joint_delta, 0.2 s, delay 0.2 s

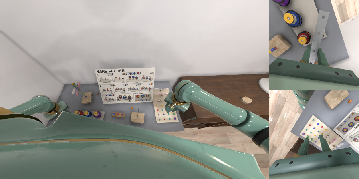R joints 40 41 -68 121 91 -119 135, 318 -160 193, 0 0 -100, 42 91 0, 36. L joints -53 60 16 106 75 -67 88, 160 510 93, 0 1 -100, -88 48 0, 24. Torso joints 499. Base. Head 12 59. Camera 91 15 721, 50 11 -86, 21 -98 0

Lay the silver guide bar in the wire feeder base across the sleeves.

R500500500500500500500499 L519436457594413434781476 B500500500 E500500
